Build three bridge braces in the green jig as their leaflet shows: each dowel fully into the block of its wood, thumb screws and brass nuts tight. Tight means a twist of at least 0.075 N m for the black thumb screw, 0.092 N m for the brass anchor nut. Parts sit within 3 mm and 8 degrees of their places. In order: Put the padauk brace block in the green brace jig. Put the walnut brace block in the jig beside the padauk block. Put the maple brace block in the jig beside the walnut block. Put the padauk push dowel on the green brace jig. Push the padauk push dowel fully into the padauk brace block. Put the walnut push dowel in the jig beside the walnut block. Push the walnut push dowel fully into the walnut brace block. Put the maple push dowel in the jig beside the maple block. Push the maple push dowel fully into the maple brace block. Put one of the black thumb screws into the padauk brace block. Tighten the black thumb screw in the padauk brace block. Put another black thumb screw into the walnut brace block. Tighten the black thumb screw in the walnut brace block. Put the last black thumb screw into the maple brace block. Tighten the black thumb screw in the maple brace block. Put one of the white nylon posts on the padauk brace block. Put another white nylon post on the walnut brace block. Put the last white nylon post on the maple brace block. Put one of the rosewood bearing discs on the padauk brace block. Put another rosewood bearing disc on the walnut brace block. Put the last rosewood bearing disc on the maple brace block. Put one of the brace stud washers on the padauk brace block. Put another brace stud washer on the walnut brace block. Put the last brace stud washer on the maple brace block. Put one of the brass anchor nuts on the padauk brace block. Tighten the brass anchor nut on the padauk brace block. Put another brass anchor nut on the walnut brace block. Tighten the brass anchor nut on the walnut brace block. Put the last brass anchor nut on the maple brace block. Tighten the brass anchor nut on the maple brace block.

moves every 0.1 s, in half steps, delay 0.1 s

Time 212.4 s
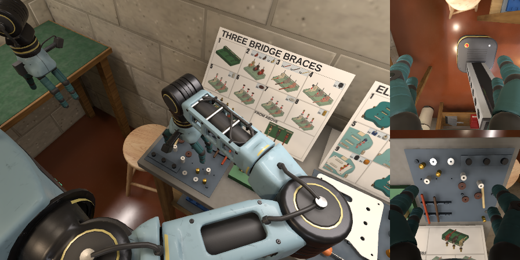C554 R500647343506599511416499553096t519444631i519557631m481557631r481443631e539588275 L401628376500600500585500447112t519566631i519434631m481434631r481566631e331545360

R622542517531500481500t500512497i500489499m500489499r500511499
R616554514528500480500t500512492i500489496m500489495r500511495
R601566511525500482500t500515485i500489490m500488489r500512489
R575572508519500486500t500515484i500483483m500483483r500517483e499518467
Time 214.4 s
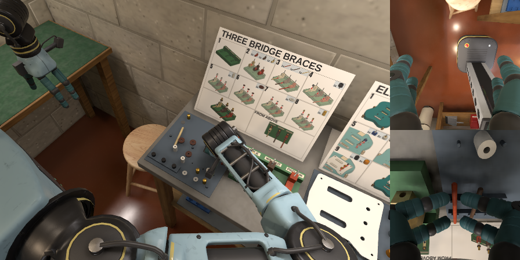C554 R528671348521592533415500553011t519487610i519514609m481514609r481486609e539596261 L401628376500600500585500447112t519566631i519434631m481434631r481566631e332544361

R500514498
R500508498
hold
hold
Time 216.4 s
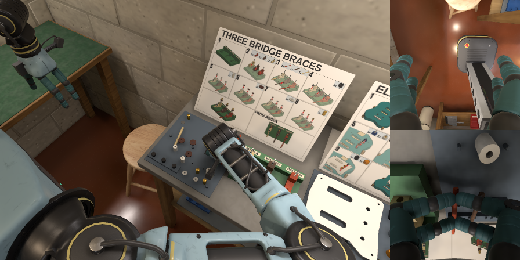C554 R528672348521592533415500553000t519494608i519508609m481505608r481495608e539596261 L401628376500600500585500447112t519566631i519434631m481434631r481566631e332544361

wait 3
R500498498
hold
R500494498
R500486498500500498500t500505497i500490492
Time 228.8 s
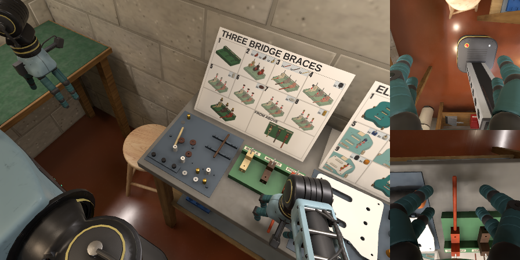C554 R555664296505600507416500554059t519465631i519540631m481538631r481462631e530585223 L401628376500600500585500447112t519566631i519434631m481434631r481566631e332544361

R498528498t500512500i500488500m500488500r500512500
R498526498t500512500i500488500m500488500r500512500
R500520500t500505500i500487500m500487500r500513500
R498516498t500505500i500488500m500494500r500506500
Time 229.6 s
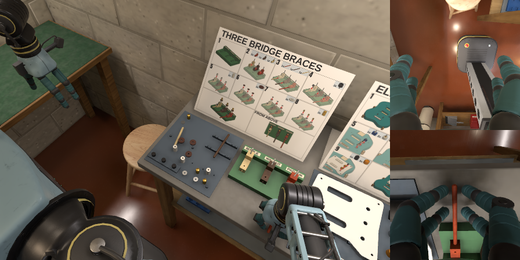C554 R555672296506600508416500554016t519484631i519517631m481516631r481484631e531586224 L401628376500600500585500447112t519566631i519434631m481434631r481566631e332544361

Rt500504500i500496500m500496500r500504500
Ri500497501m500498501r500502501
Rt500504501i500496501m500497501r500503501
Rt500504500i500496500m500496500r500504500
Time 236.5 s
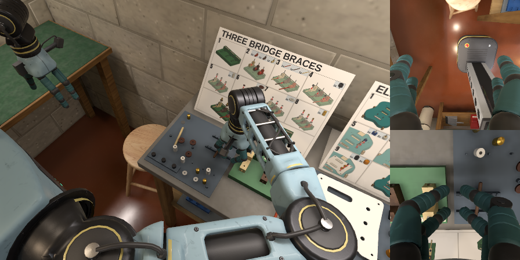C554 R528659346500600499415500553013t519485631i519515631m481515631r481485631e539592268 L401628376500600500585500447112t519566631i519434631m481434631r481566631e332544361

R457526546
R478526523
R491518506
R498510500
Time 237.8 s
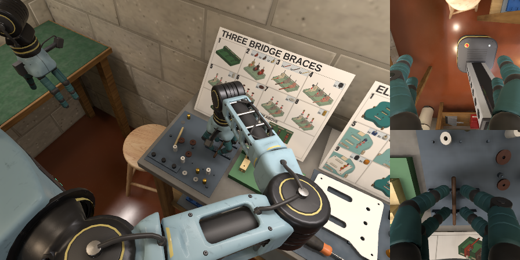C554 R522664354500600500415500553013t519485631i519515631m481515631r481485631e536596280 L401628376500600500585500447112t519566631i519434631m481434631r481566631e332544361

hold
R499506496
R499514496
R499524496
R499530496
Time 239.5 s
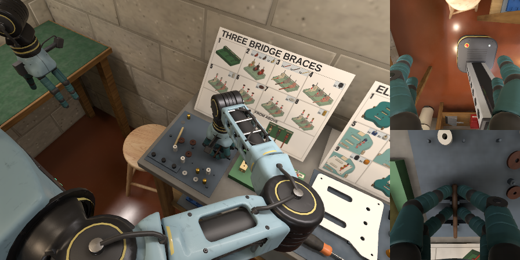C554 R522671353500600500415500553005t519489631i519510632m481511631r481489631e536599280 L401628376500600500585500447112t519566631i519434631m481434631r481566631e332544361

Rt500504498i500492496m500494497r500506497
Rt500507496i500487493m500489494r500511494
Rt500508496i500486493m500487494r500513494
hold
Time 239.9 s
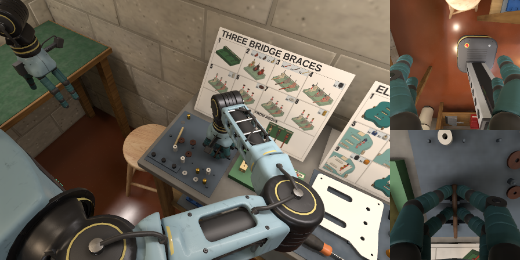C554 R522671353500600500415500553002t519490631i519509631m481509631r481491631e536599280 L401628376500600500585500447112t519566631i519434631m481434631r481566631e332544361

hold
R500494498
R500488498498500500500
R501476496
R503464487
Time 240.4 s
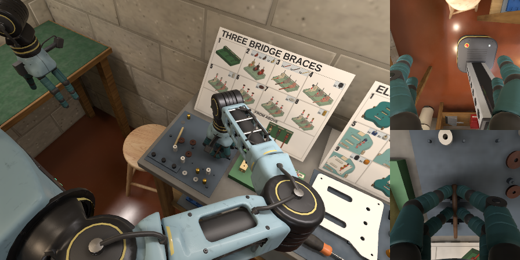C554 R522670353500600500415500553002t519490630i519509631m481509631r481491631e536598280 L401628376500600500585500447112t519566631i519434631m481434631r481566631e332544361

R514446462
R526432433
R539424408e523460407
R544426392e518462392
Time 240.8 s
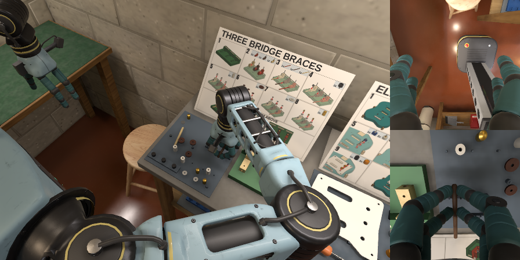C554 R525662347500600500415500553002t519490630i519509631m481509631r481491631e538595274 L401628377500600500585500447112t519566631i519434631m481434631r481566631e332544361

R548436381e509464381
R551450374
R552470370
R552494372
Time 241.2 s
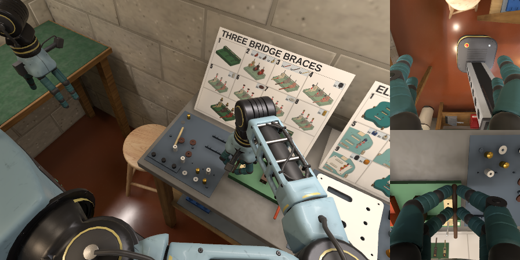C554 R533652328500600500415500553002t519490630i519509631m481509631r481491631e540589255 L401628376500600500585500447112t519566631i519434631m481434631r481566631e332544361

R547532386
R539566404
R525586435
R514586462
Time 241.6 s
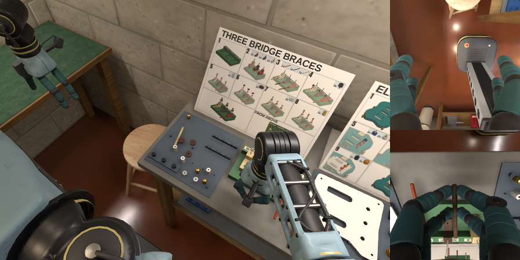C554 R540657310499600500415500553002t519490630i519509631m481509631r481491631e536588236 L401628376500600500585500447112t519566631i519434631m481434631r481566631e332544361

R506568480
R500548490500500498500
hold
hold
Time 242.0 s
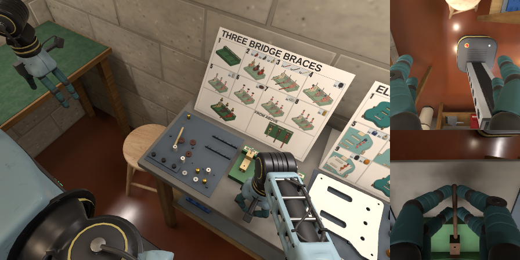C554 R542668307500600499415500553002t519490630i519509631m481509631r481491631e536589235 L401628376500600500585500447112t519566631i519434631m481434631r481566631e332544361

R498502498
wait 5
R498498500
hold
hold
R498500502
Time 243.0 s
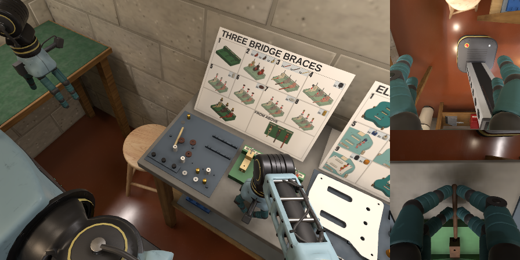C554 R541669307500600499415500553002t519490630i519509631m481509631r481491631e536589235 L401628376500600500585500447112t519566631i519434631m481434631r481566631e332544361

R503500503502502500500
R506498507
R506498509
R506498511
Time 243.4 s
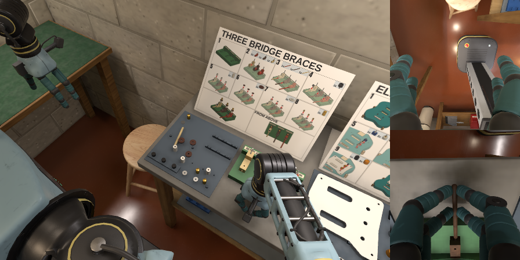C554 R542669308500600500416500554002t519490630i519509631m481509631r481491631e536589235 L401628376500600500585500447112t519566631i519434631m481434631r481566631e332544361

R506498511
R507498513
R507498513
R507498513
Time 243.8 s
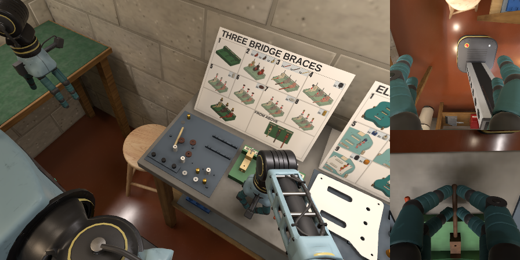C554 R543669310500600500416500554002t519490630i519509631m481509631r481491631e536590237 L401628376500600500585500447112t519566631i519434631m481434631r481566631e332544361

R506498511
R506500511
R506500511
R506500511
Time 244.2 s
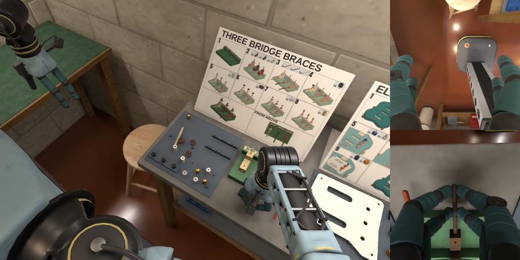C554 R545669312500600500416500554002t519490630i519509631m481509631r481491631e537590239 L401628376500600500585500447112t519566631i519434631m481434631r481566631e332544361

R506498511
R504498509
hold
hold
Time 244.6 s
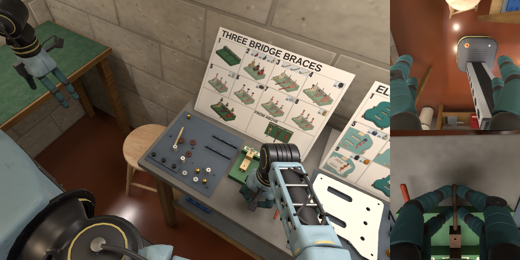C554 R546669314500600500416500554002t519490630i519509631m481509631r481491631e538591241 L401628376500600500585500447112t519566631i519434631m481434631r481566631e332544361

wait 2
Rt500504498i500493497m500494497r500506497
Rt500499500i500499500m500501500r500501500
Rt500498500i500502500m500502500r500498500
Rt500496500i500504500m500504500r500496500
hold
Rt500498500
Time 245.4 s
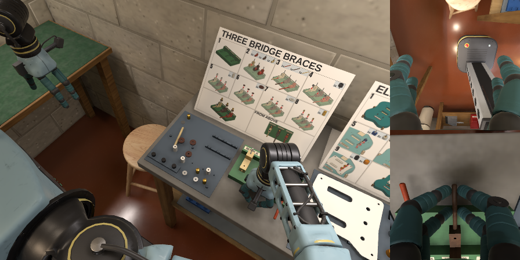C554 R546669314500600500416500554008t519487631i519512631m481512631r481488631e538591241 L401628376500600500585500447112t519566631i519434631m481434631r481566631e332544361

Ri500503500m500502500r500498500
hold
Rt500499500
Rm500501500
R497498495
R494498489
R485500477
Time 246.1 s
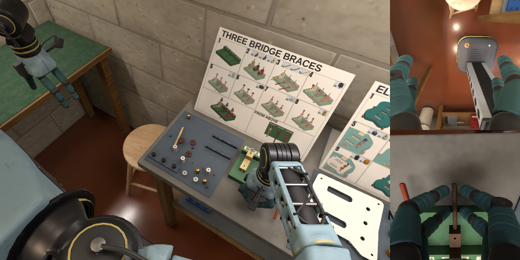C554 R546669314500600500416500554014t519485631i519515631m481515631r481485631e538591241 L401628376500600500585500447112t519566631i519434631m481434631r481566631e332544361

R475500462
R472502455500498500500
R475502458
R482502471
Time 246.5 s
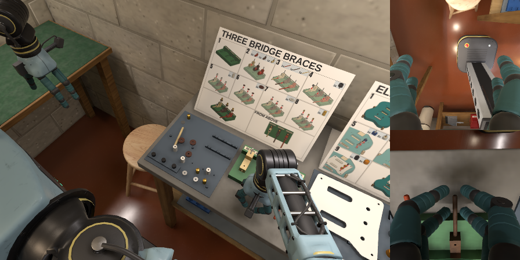C554 R543669309501600500416500554014t519485631i519515631m481515631r481485631e536590237 L401628376500600500585500447112t519566631i519434631m481434631r481566631e332544361

R488500484
hold
hold
hold
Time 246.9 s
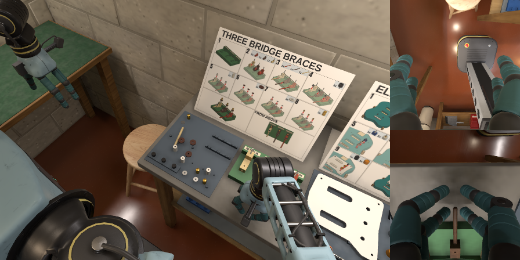C554 R541670306500600500415500553014t519485631i519515631m481515631r481485631e535589234 L401628376500600500585500447112t519566631i519434631m481434631r481566631e332544361

hold
Rt500504500i500494499m500496500r500505500
R498500498498500500500
Ri500494500m500496500r500505500
Rt500504500i500496500m500496500r500505500
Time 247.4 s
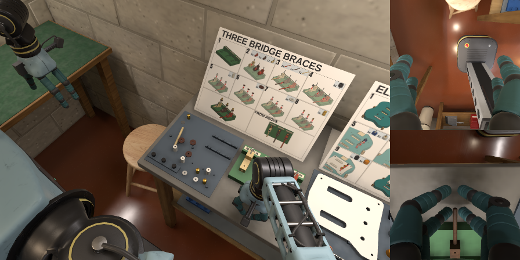C554 R541670306500600500415500553006t519488631i519511631m481512631r481489631e535589234 L401628376500600500585500447112t519566631i519434631m481434631r481566631e332544361

R500498500t500504500i500496500m500496500r500505500
R502496502i500495500m500501500r500500499
R503496505t500504500r500500499
R506496509t500502500i500499500m500498499r500502499
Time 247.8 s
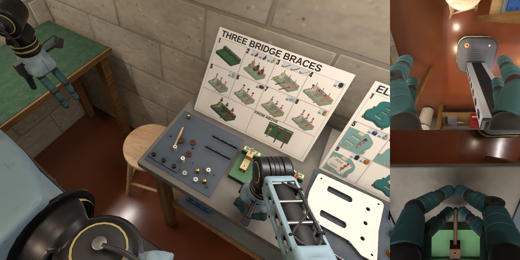C554 R541670306500600499415500553000t519492631i519506631m481512632r481490631e535589234 L401628376500600500585500447112t519566631i519434631m481434631r481566631e332544361

R506496509t500503498i500495497m500492497r500508497
R506498509t500506496i500488493m500485494r500515494
R504498509t500510494i500482489m500480490r500520490
R504498509t500511495m500480490r500520490
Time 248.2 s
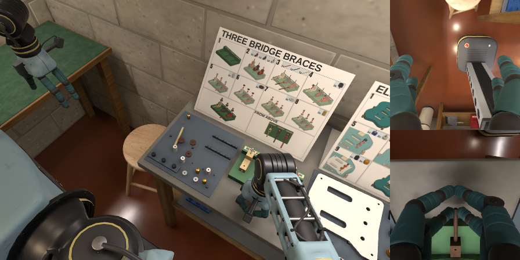C554 R542669307500600499415500553000t519493630i519505630m481510631r481492631e536590235 L401628376500600500585500447112t519566631i519434631m481434631r481566631e332544361

R506498509t500510495
R506498509
R504498507
hold
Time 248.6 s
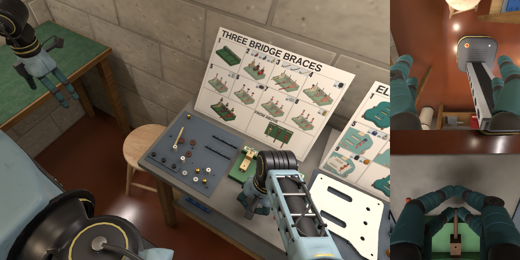C554 R543669309500600499416500554000t519494630i519504630m481510631r481493631e536590237 L401628376500600500585500447112t519566631i519434631m481434631r481566631e332544361

R498498498
hold
hold
hold
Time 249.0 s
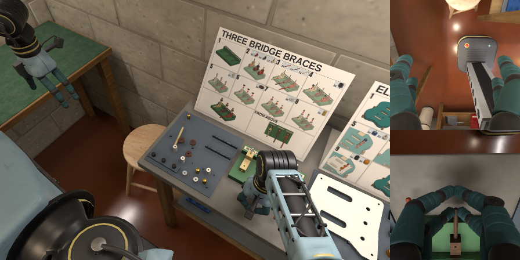C554 R543669309500600499416500553000t519494630i519504630m481510631r481493631e536590237 L401628376500600500585500447112t519566631i519434631m481434631r481566631e332544361

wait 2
Ri500484492
Rt500505498i500491495m500487494r500512494
Rt500497500i500503499m500497498r500500498
Rt500492501i500510501m500504500r500493500
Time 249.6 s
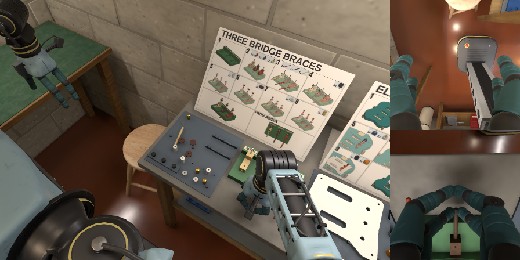C554 R543669309500600499415500553000t519493630i519505630m481510631r481492631e536590237 L401628376500600500585500447112t519566631i519434631m481434631r481566631e332544361

Rt500492501i500510501m500505500r500493500
Rm500505501r500493501
Rr500497501
R498490498502500502500m500501500
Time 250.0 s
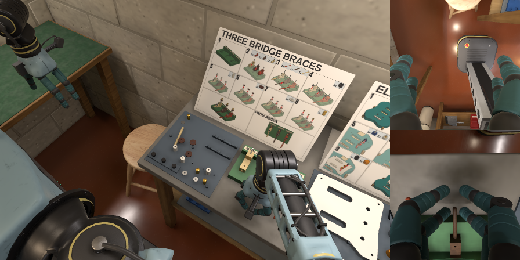C554 R543669309500600499415500553013t519485631i519514631m481515631r481485631e536590237 L401628376500600500585500447112t519566631i519434631m481434631r481566631e332544361

R496476499
R491454504r500501500
R478436511
R452426525
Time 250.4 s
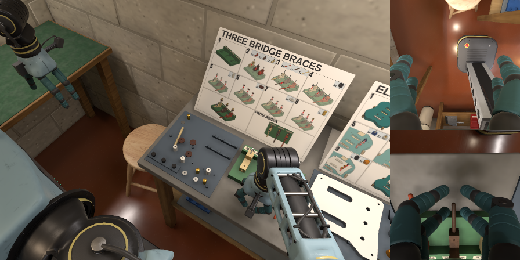C554 R542665310499600501415499553014t519485631i519515631m481515631r481485631e536589236 L401628376500600500585500447112t519566631i519434631m481434631r481566631e332544361

R427422540
R405426551
R390434559
R382442562500500500500
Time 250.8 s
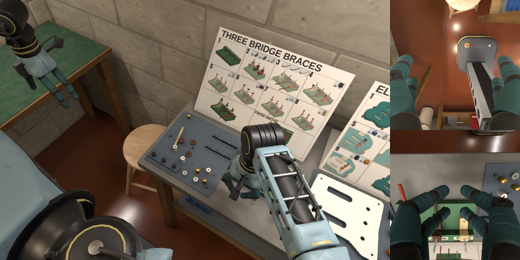C554 R531652316500600501416499554014t519485631i519515631m481515631r481485631e537589239 L401628376500600500585500447112t519566631i519434631m481434631r481566631e332544361

R379450565e517504597
R377458565e512504610
R376464568e505502620
R375472566e496502626
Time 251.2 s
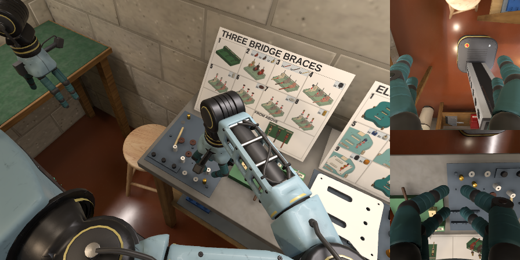C554 R511644327500600500416500554014t519485631i519515631m481515631r481485631e540589254 L401628376500600500585500447112t519566631i519434631m481434631r481566631e332544361

R379480565
R393494556
R414506545
R444516526
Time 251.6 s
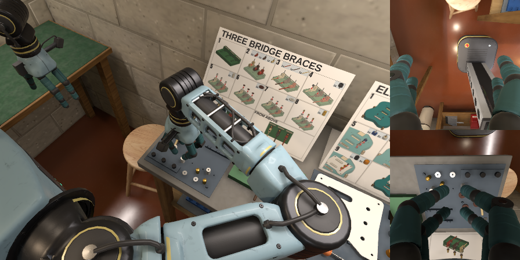C554 R493642338500600500416500554014t519485631i519515631m481515631r481485631e539590274 L401628377500600500585500447112t519566631i519434631m481434631r481566631e332544361

R470522513
hold
hold
hold
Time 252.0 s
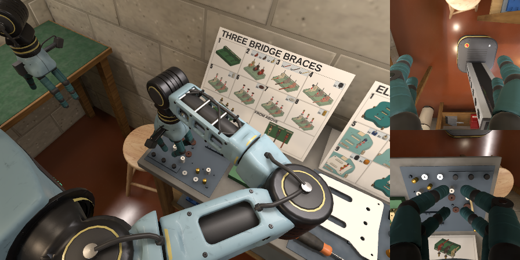C554 R487645341500600500416500554014t519485631i519515631m481515631r481485631e536592282 L401628376500600500585500447112t519566631i519434631m481434631r481566631e332544361

hold
hold
hold
R500500498
hold
R502500498
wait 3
Rr500499500
Rt500491503i500509503m500509503r500491502
Rt500475505i500526505m500526505r500474504
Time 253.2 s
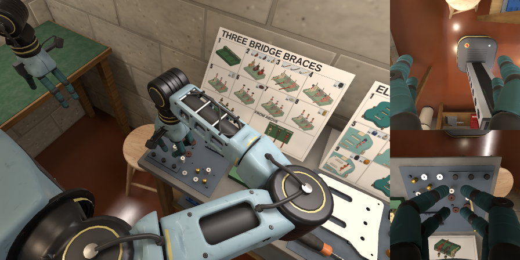C554 R487645341500600501416499554014t519485631i519515631m481515631r481485631e536592281 L401628376500600500585500447112t519566631i519434631m481434631r481566631e332544361

Rt500463503i500541502m500541502r500460502
Rt500463498i500542497m500542497r500459498
Rt500472495i500530495m500530495r500470495
Ri500516496m500516496r500484496
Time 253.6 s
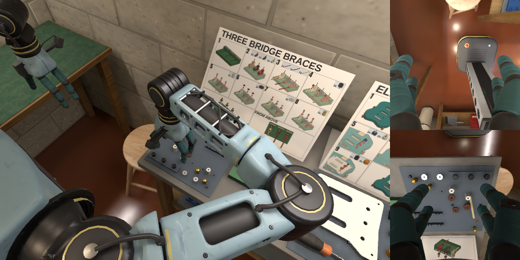C554 R487645341500600501416499554085t519449635i519550635m481550635r481450635e536592281 L401628376500600500585500447112t519566631i519434631m481434631r481566631e332544361

Rt500493498r500493498
hold
R500500500
R500502508502498498500
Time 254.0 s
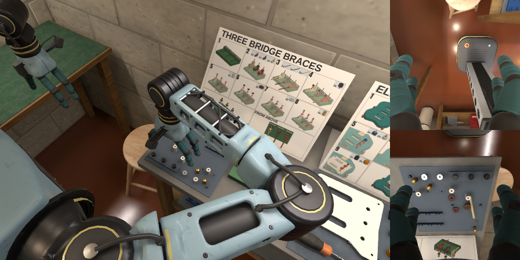C554 R487645341500600501416499554112t519434631i519566631m481566631r481434631e536592281 L401628376500600500585500447112t519566631i519434631m481434631r481566631e332544361

R501504522505494495500t500506500i500495500m500495500r500505500
R504508548512490491500
R508516574522486487500t500511500i500489500m500489500r500511500
R512526602531482483500t500512500i500489500m500489500r500511500
